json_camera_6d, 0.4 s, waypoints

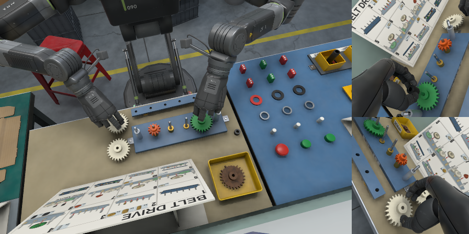R -208 5 696, 5 45 89, 68 64 -36, 39, tips 15 19 124, 24 74 125, 6 74 125, -10 41 66, -21 39 60. L 82 -20 643, 5 45 89, 37 -84 40, 11, tips 15 -33 124, 24 -58 125, 7 -60 126, -10 -43 56, -22 -42 50. Base. Camera 673, -5 -45 -89
{"right": {"position": [-0.208, 0.005, 0.696], "rotation": [0.730, -0.624, 0.278, 0.682, 0.638, -0.357], "gripper": 0.039, "thumb": [0.015, 0.019, 0.124], "index": [0.024, 0.074, 0.125], "middle": [0.006, 0.074, 0.125], "ring": [-0.010, 0.041, 0.066], "little": [-0.021, 0.039, 0.060]}, "left": {"position": [0.082, -0.020, 0.643], "rotation": [-0.928, -0.310, 0.205, 0.369, -0.837, 0.404], "gripper": 0.011, "thumb": [0.015, -0.033, 0.124], "index": [0.024, -0.058, 0.125], "middle": [0.007, -0.060, 0.126], "ring": [-0.010, -0.043, 0.056], "little": [-0.022, -0.042, 0.050]}, "base": [0.000, 0.000, 0.000]}

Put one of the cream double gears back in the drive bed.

{"right": {"position": [-0.207, 0.009, 0.702], "rotation": [0.730, -0.625, 0.278, 0.682, 0.638, -0.358], "gripper": 0.039, "thumb": [0.015, 0.019, 0.124], "index": [0.024, 0.074, 0.125], "middle": [0.006, 0.074, 0.125], "ring": [-0.010, 0.041, 0.066], "little": [-0.021, 0.039, 0.059]}, "left": {"position": [0.082, -0.015, 0.653], "rotation": [-0.928, -0.310, 0.206, 0.369, -0.836, 0.405], "gripper": 0.000, "thumb": [0.015, -0.046, 0.120], "index": [0.023, -0.054, 0.124], "middle": [0.006, -0.051, 0.122], "ring": [-0.010, -0.042, 0.056], "little": [-0.021, -0.042, 0.050]}, "base": [0.000, 0.000, 0.000]}
